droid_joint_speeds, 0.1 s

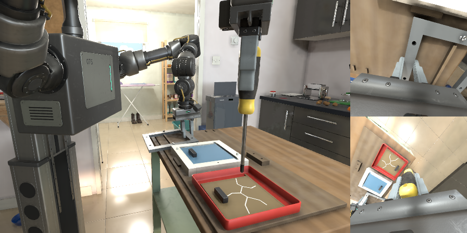R joints 142 28 -137 85 -78 45 -32, 545 -344 1196, 0 0 -100, -26 -96 0, 32. L joints 109 22 -116 128 -68 -1 126, 425 178 935, 7 4 -100, -92 -39 -8, 24. Torso joints 730. Base. Camera 474 -670 1216, -12 97 -23, 99 12 0

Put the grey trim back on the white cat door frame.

[0.01, 0.01, 0.01, 0.02, 0.00, -0.01, 0.02, 1.00, 0.15, 0.06, -0.06, -0.03, 0.18, 0.25, -0.11, 1.00, 0.002, 0.000, 0.000, 0.00]
